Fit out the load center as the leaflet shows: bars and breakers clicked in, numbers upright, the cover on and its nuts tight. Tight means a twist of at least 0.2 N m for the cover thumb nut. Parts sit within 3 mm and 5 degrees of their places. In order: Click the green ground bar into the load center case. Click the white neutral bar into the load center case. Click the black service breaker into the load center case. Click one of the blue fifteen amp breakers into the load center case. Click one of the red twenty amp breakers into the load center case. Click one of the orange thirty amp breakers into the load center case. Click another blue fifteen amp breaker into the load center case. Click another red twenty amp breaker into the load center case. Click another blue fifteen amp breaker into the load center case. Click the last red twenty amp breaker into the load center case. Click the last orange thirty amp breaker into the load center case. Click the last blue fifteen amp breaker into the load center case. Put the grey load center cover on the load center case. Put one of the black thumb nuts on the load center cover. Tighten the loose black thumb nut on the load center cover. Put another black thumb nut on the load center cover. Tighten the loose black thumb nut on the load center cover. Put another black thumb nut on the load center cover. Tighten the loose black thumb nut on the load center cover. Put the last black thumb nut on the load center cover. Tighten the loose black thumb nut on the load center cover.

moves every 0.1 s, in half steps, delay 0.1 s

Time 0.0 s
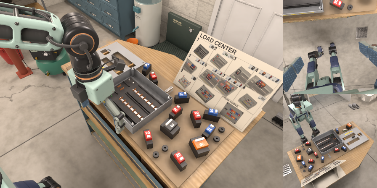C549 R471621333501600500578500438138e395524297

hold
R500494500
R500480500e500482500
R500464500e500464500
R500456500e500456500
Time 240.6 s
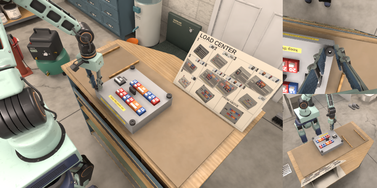C549 R445669414500600500409500541024e396535379

hold
hold
R499504502500488500515
R499504502500472500512
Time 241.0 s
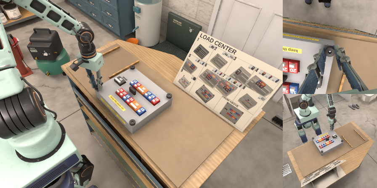C549 R445670414500600499407500538026e396536380

R499504502502442501500e518490496
R500500500502412501500
R500498500500396500500
R500498500500396500500
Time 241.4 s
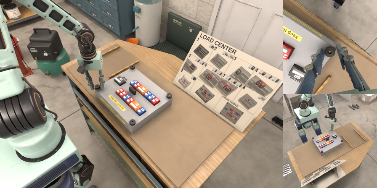C549 R445670414500600500402500479036e402533378

R500500500500396500500
R500500500499396502500
R500500500501396503500
R500500500501394503500
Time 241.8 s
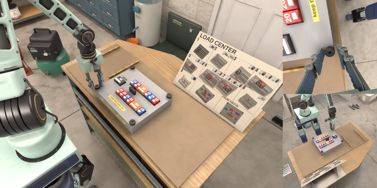C549 R445670414500600500439500421036e409530376

R500500500500396500500
R500500500500396500500
R500500500499396502500
R501500498499396502500
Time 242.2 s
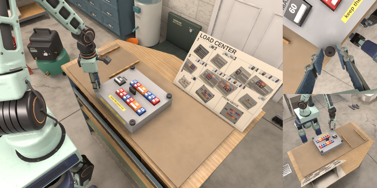C549 R445670414500600500524500403036e419527374

R500500500501396503500e526494493
R500500500502396501500
R500500500500396500500
R500500500500394500500
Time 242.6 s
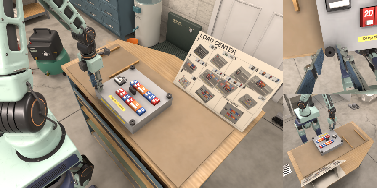C549 R445670414500600500586500449036e425526372

R500500500499394502500
R501500498499396502500
R500498500500396500500
R500498500502396501500
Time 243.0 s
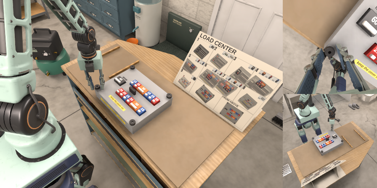C549 R446670414500600500596500527036e432525370

R500500500501396503500
R500502500499396502500
R500500500500396500500
R500500500502396501500
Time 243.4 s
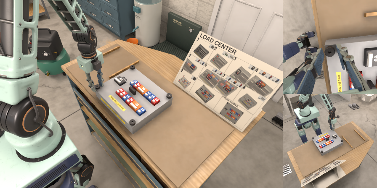C549 R446670414500600500548500588036e439525368

R501500498502396501500
R501500498500394500500
R498500499500396500500e527504496
R499500502499396502500
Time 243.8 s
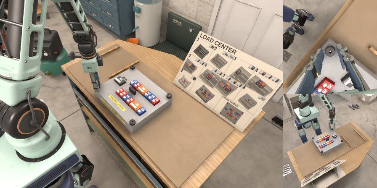C549 R446670414500600500480500598036e445526366

R500500500499396502500
R500500500502396501500
R500500500502396501500
R500500500500404500500
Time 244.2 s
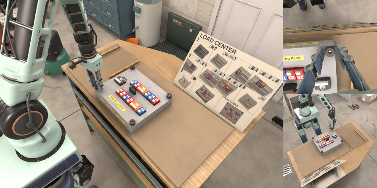C549 R446670414500600500416500554036e452527365

R502500501500440500500
R500500500
hold
hold
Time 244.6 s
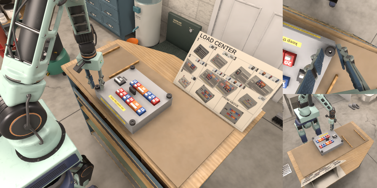C549 R446670414500600500402500520036e457529363

R500500500500510500477
R500500500500528500500e485496504
R500500500500560500500
R500500500500590500500
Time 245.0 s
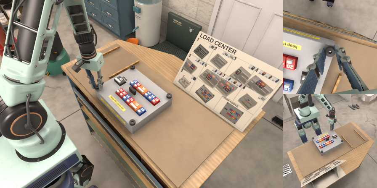C549 R446670414500600500406500535025e455528364

R500500500500602500500
R500500500498604499500
R500500500498604499500
R501500498498606499500
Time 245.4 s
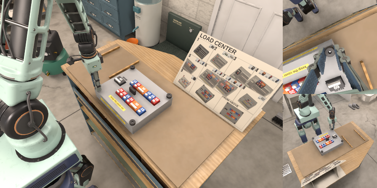C549 R446670414499600500467500594024e447526366

R501500498498604499500
R501500498498604499500
R501500498498604499500e459496511
R501500498496606498500
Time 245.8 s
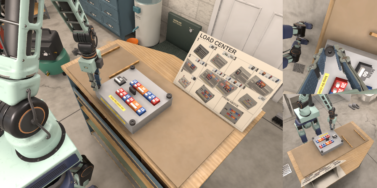C549 R445670414499600501544499590024e440525368

R501500498496606498500
R501500498498604499500
R501500498498604499500
R501500498498606499500
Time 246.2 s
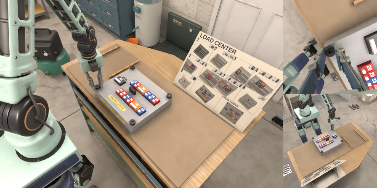C549 R445670414500600501595500530024e433525370

R501500498498606499500
R501500498498604499500
R501500498498604499500
R499500497498604499500
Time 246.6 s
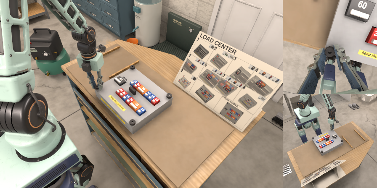C549 R446670414500600500588501452024e427525371

R499500497498604499500
R499500497498604499500
R498500499498604499500
R498500499498604499500
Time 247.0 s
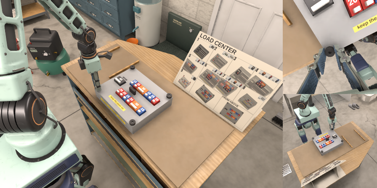C549 R446670414499600501527501404024e420526373

R498500499498604499500e456510512
R500498500498606499500
R500498500496604498500
R500498500498604499500
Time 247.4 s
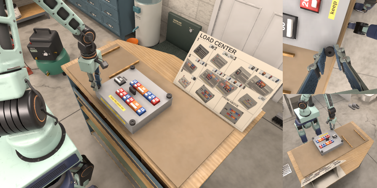C549 R445670414499600501459500409024e414528375

R500498500498606499500
R500498500498604499500
R500498500499604497500
R500498500499606497500
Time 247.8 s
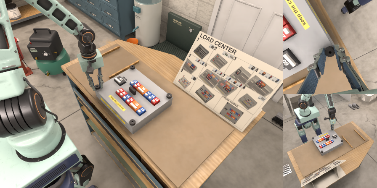C549 R445670414499600500406499466024e406531377

R500498500499606497500
R500498500501596498500e454524511
R500498500501560498500
hold
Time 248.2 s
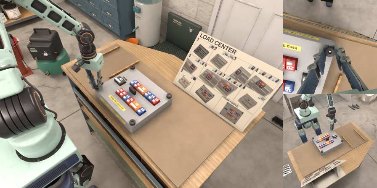C549 R445670414499600500407499538024e397535380

R500498500498502499500
hold
hold
hold
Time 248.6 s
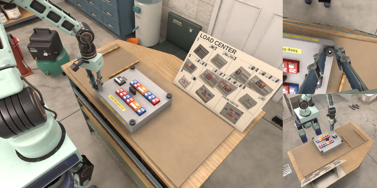C549 R445670414499600500409500541024e395536380

hold
hold
R500496500
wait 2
R500496500501490498514
R500496500501474498511
R500498500500442500500
R500502500499412502500
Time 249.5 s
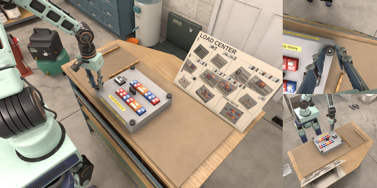C549 R445669414500600500404500527036e398534379

R500500500500398500500
R498498499500396500500
R499500497499396502500
R503500499499398502500
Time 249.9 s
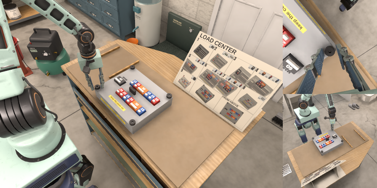C549 R445669414500600500412500453036e406530377

R502500501500398500500
R500500500502396501500
R498500499501396503500
R500500500499398502500
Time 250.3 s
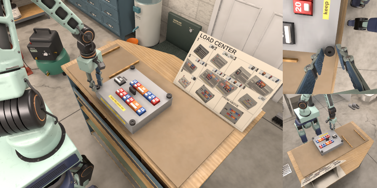C549 R445669414500600500462500407036e413528375

R500500500500398500500
R500500500500398500500e526494493
R501498498499398502500
R500500500499398502500
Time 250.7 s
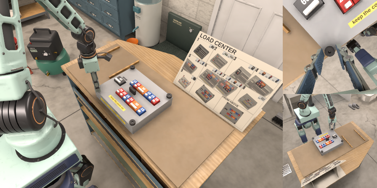C549 R445669414500600500547500412036e422526373

R500500500502396501500
R500500500502398501500
R500500500499398502500
R500500500499398502500
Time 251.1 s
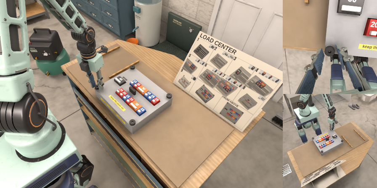C549 R446669414500600501593500462036e427525371

R500500500500398500500
R500500500500398500500
R500500500499398502500e523500494
R500500500501398503500
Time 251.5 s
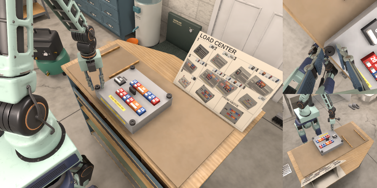C549 R445669414500600500592500538036e434525369

R498500499502398501500
R501500498500398500500
R500500500500396500500
R500500500499398502500
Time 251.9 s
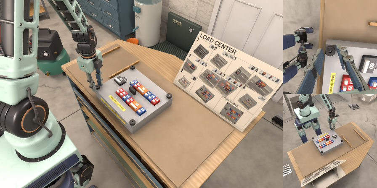C549 R446669414500600500529500596036e441525367

R500500500499398502500
R500500500502398501500
R500500500502396501500
R500500500502396501500
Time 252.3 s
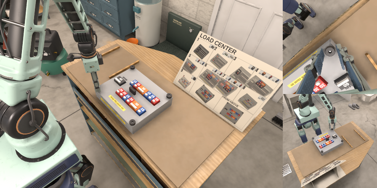C549 R446669414500600500462500592036e447526366

R502500501499398502500e529508492
R500500500499406502500
R500500500502442501500
R500500500502480501500
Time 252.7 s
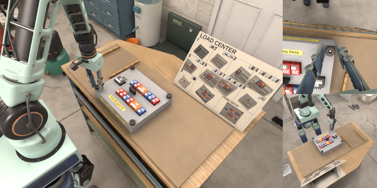C549 R446669414500600500406500535036e454528364

hold
hold
hold
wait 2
R500502500
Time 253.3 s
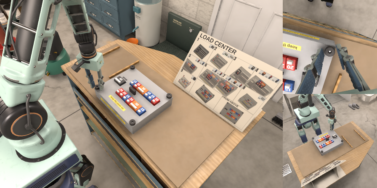C549 R446669414500600500405499532036e454528363

hold
hold
hold
R500500500500512500477
R500500500498528499500
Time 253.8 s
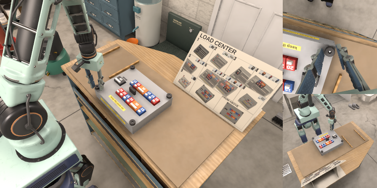C549 R446670414500600500405499532036e454528364

R500500500498558499500
R500500500501588498500
R500500500501602498500
R500500500498604499500
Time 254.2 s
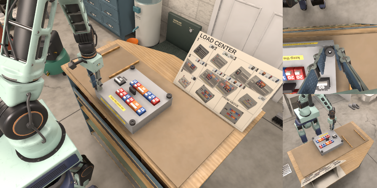C549 R445670414500600501434499575024e449527365

R501500498498602499500
R501500498498606499500
R501500498498604499500
R501500498498604499500
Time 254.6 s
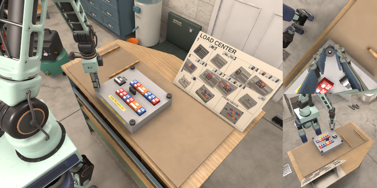C549 R445670414499600501507499600024e442526367

R501500498496604498500
R501500498496604498500
R501500498498604499500e462498512
R501500498498604499500
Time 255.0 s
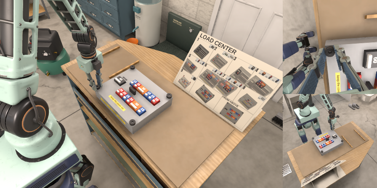C549 R445670414500600501569500572024e437525368

R501500498498604499500
R502500496498604499500
R501500498498604499500
R499500497498604499500
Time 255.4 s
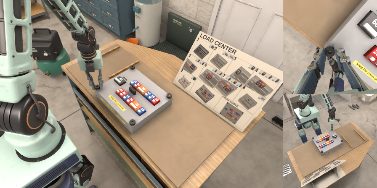C549 R446670414500600501600500491024e429525371

R499500497498602499500
R499500497498604499500
R499500497498604499500
R499498497498604499500
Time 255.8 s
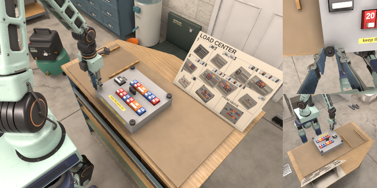C549 R446670414500600500564501423024e422526373

R499498497498604499500
R499498497498604499500e456510512
R498498499498602499500
R498498499498604499500
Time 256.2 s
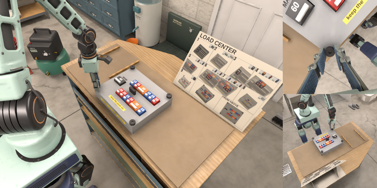C549 R446670414499600501500501400024e417527374

R498498499498604499500
R498498499498604499500
R500498500498602499500
R500498500498602499500
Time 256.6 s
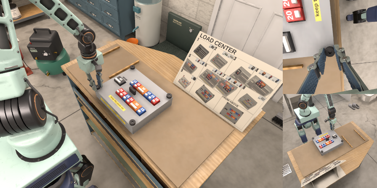C549 R445670414499600501428500430024e409530376

R500498500498604499500
R500498500498596499500
R500498500499560497500
R500498500501522498500
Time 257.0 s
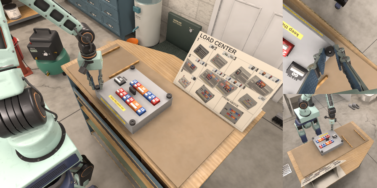C549 R445670414499600500400499499024e401533379

hold
hold
hold
hold
hold
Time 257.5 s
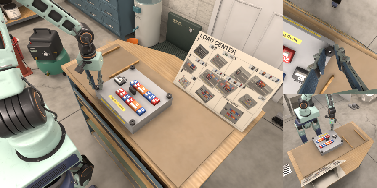C549 R445670414500600500400500509024e399534379

R500496500
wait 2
R500496500500542500500
R500496500500578500500e464522509
R500496500500556500500
hold
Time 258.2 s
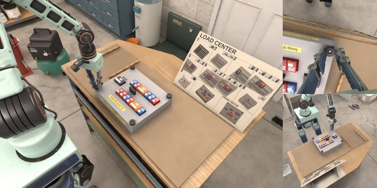C549 R445670414500600500410500543023e395536380

R502498501500504500500
hold
R502498501500502500514
hold
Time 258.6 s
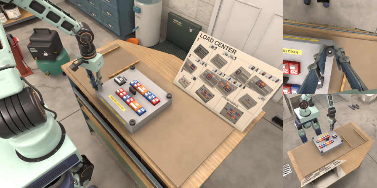C549 R445670414500600500411500545026e395537380

hold
R498500499
hold
hold
hold
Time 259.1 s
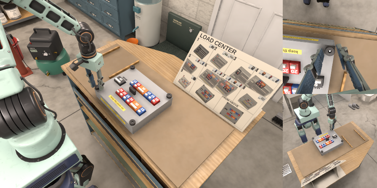C549 R445669414500600500411500545037e395537380

hold
hold
R498502499
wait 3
R502478501
R503452499500500500523
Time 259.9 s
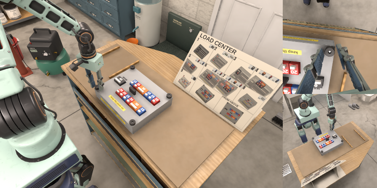C549 R445669414500600500411500545037e394536379

R508424497
R520408496
R544412493
R568426489
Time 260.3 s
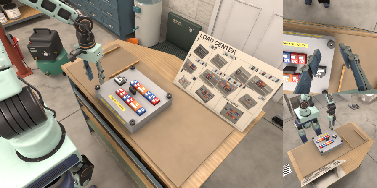C549 R447654413500600501411499545058e394529370

R589444487
R599458485
R605464483
R603464482
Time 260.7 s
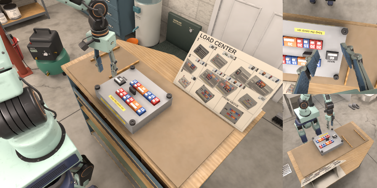C549 R465641410499600501411499545060e403526369

R600464483
R600464483
R601466481
R593470484
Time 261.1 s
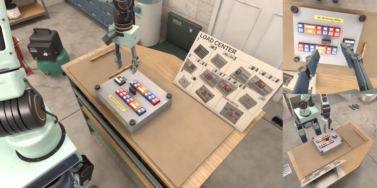C549 R488633406499600500411499545060e415527373

R575474488
R551482492
R527492496
R507498499
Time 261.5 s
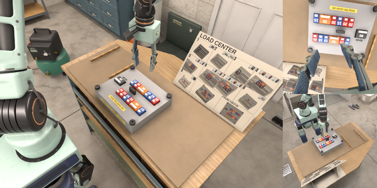C549 R505627403499600500411499545060e426529377

hold
hold
hold
hold
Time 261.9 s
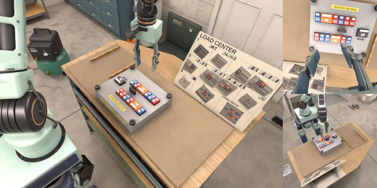C549 R505627403500600500411500545060e426529377

hold
hold
hold
hold
